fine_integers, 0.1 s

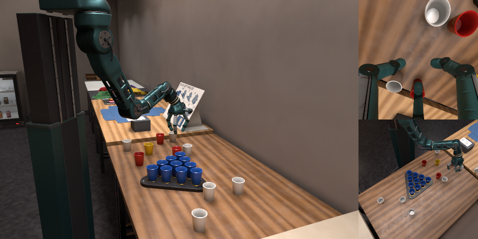R 285 444 894, 0 -1 -100, -82 -57 0, 54, tips 0 -35 152, 31 18 152, -31 18 152. Base. Camera 621 -944 1352, -22 94 -27, 97 23 1
28477,44384,89359,27772,-14559,108,5411,0,-3549,15203,3058,1765,15234,-3054,1763,15198,0,0,0

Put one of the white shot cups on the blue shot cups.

26100,49624,88546,28455,-13369,59,5411,0,-3555,15200,3094,1729,15231,-3045,1800,15192,14,-2,-2
